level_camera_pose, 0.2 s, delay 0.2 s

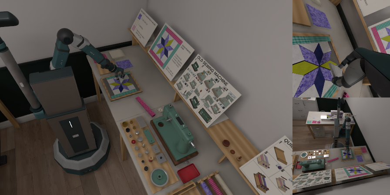R -142 1132 1193, 19 96 -19, 69 0 72, 19, tips 15 22 124, 15 68 126, 7 44 68. Base. Camera 1247, 5 75 66, 100 -7 0
R464783548519596481569500572019t500500500i500500500m500500500 B500500500

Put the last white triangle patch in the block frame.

R465783549509598485577503564005t500506499i501494499
